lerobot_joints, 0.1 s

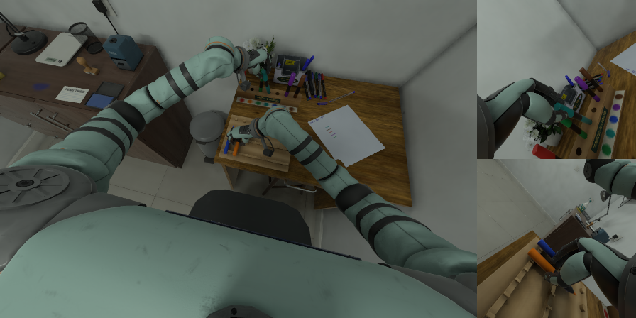R joints 38 12 -45 95 75 -77 -12, 385 96 30, 0 15 -99, 2 99 15, 18, tips 13 25 104, 18 55 105, 4 56 105. L joints 52 37 -40 97 53 -55 38, 597 48 165, 29 -25 -92, -75 54 -38, 10, tips 13 -29 105, 20 -52 106, 5 -52 106. Torso joints 230. Base. Camera 126 16 577, 33 11 -94, 22 -97 -3
{"right_j1.pos": 37.9, "right_j2.pos": 11.9, "right_j3.pos": -44.5, "right_j4.pos": 94.6, "right_j5.pos": 75.5, "right_j6.pos": -77.1, "right_j7.pos": -11.5, "right_grip.pos": 22, "right_thumb_x.pos": 12.6, "right_thumb_y.pos": 24.7, "right_thumb_z.pos": 104.3, "right_index_x.pos": 17.6, "right_index_y.pos": 54.9, "right_index_z.pos": 105.2, "right_middle_x.pos": 3.7, "right_middle_y.pos": 55.7, "right_middle_z.pos": 105.0, "left_j1.pos": 52.3, "left_j2.pos": 36.7, "left_j3.pos": -40.3, "left_j4.pos": 97.2, "left_j5.pos": 53.3, "left_j6.pos": -54.9, "left_j7.pos": 37.5, "left_grip.pos": 13, "left_thumb_x.pos": 13.2, "left_thumb_y.pos": -28.9, "left_thumb_z.pos": 105.0, "left_index_x.pos": 20.5, "left_index_y.pos": -51.7, "left_index_z.pos": 105.8, "left_middle_x.pos": 5.1, "left_middle_y.pos": -51.5, "left_middle_z.pos": 105.9, "t1.pos": 229.8, "forward.pos": 0.0, "left.pos": 0.0, "turn_left.pos": 0.0}

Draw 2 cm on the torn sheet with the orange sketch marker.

{"right_j1.pos": 37.6, "right_j2.pos": 11.9, "right_j3.pos": -44.6, "right_j4.pos": 94.4, "right_j5.pos": 75.0, "right_j6.pos": -76.7, "right_j7.pos": -11.5, "right_grip.pos": 19, "right_thumb_x.pos": 12.6, "right_thumb_y.pos": 27.7, "right_thumb_z.pos": 104.3, "right_index_x.pos": 17.6, "right_index_y.pos": 52.9, "right_index_z.pos": 105.2, "right_middle_x.pos": 3.7, "right_middle_y.pos": 55.1, "right_middle_z.pos": 105.0, "left_j1.pos": 57.6, "left_j2.pos": 35.4, "left_j3.pos": -42.4, "left_j4.pos": 92.8, "left_j5.pos": 59.0, "left_j6.pos": -60.8, "left_j7.pos": 38.3, "left_grip.pos": 0, "left_thumb_x.pos": 12.8, "left_thumb_y.pos": -34.7, "left_thumb_z.pos": 103.6, "left_index_x.pos": 19.6, "left_index_y.pos": -48.6, "left_index_z.pos": 104.7, "left_middle_x.pos": 5.1, "left_middle_y.pos": -47.8, "left_middle_z.pos": 104.6, "t1.pos": 229.8, "forward.pos": -0.2, "left.pos": 0.2, "turn_left.pos": 0.0}
